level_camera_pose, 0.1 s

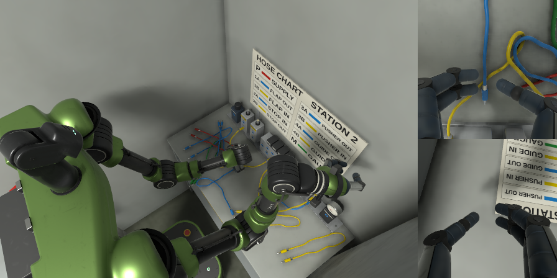R 317 709 306, 69 57 45, -65 21 73, 24, tips 0 -21 145, 12 20 147, -12 20 147. L 9 1231 598, 0 100 0, -48 0 88, 23, tips 0 21 129, 12 -20 130, -12 -19 130. Base. Camera 1277, -8 85 52, 100 10 0
R579677327569557545435521573024t500500500i500500500m500500500 L502808399500600500452500588023t500500500i500500500m500500500 B500500500

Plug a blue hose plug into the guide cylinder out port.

L503812399500600500446500584020t500498500i500501500m500501500
